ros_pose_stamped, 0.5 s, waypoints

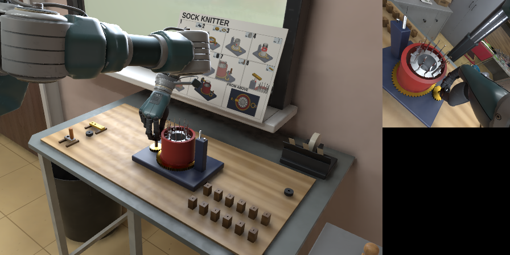R 505 -104 84, -1 2 -100, -100 -3 1, 8, tips 16 34 124, 24 54 124, 7 60 125, -10 43 56, -22 42 51. Base. Camera -298 -619 636, 79 39 -48, 46 -89 4
pose: {position: {x: 0.5047, y: -0.1038, z: 0.0845}, orientation: {x: -0.718, y: 0.696, z: 0.009, w: 0.004}}
gripper: {position: 0.0083}
thumb: {thumb_x: 0.0158, thumb_y: 0.0338, thumb_z: 0.1242}
index: {index_x: 0.0235, index_y: 0.0538, index_z: 0.1245}
middle: {middle_x: 0.0075, middle_y: 0.0603, middle_z: 0.1249}
ring: {ring_x: -0.0103, ring_y: 0.0432, ring_z: 0.0557}
little: {little_x: -0.0219, little_y: 0.0418, little_z: 0.0505}
base: {forward: 0.0000, left: 0.0000, turn_left: 0.000}

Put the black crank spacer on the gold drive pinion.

pose: {position: {x: 0.5050, y: -0.1042, z: 0.0689}, orientation: {x: -0.718, y: 0.696, z: 0.009, w: 0.003}}
gripper: {position: 0.0000}
thumb: {thumb_x: 0.0153, thumb_y: 0.0505, thumb_z: 0.1183}
index: {index_x: 0.0233, index_y: 0.0522, index_z: 0.1242}
middle: {middle_x: 0.0057, middle_y: 0.0449, middle_z: 0.1171}
ring: {ring_x: -0.0104, ring_y: 0.0435, ring_z: 0.0556}
little: {little_x: -0.0214, little_y: 0.0415, little_z: 0.0507}
base: {forward: 0.0000, left: -0.0001, turn_left: 0.000}
